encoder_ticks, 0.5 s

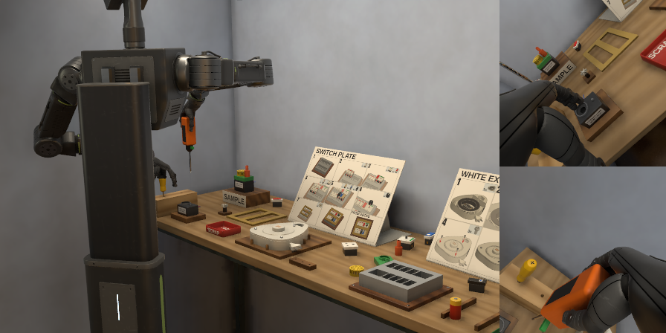R joints 87 22 -96 89 75 -48 22, 563 45 344, -1 -1 -100, 63 78 -2, 36, tips 13 15 104, 17 64 105, 3 64 105, -10 64 102, -23 59 92. L joints 20 43 -58 117 24 -54 25, 406 94 151, 0 0 -100, -77 64 0, 81, tips 13 11 103, 20 -89 104, 5 -90 105, -8 -34 55, -18 -33 50. Torso joints 940. Base. Camera -1699 -832 669, 94 26 -20, 26 -96 -3
3042,2300,956,3063,2897,1500,2300,36,13,15,104,17,64,105,3,64,105,-10,64,102,-23,59,92,2276,2538,1386,3376,2325,1428,2327,81,13,11,103,20,-89,104,5,-90,105,-8,-34,55,-18,-33,50,940,0,0,2048

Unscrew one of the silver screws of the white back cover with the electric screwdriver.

3043,2296,956,3061,2897,1498,2302,22,14,48,92,17,43,100,3,55,103,-11,60,101,-23,59,92,2275,2541,1387,3376,2326,1431,2326,81,13,10,103,20,-89,104,5,-90,105,-8,-33,55,-17,-33,50,940,-111,-60,1930
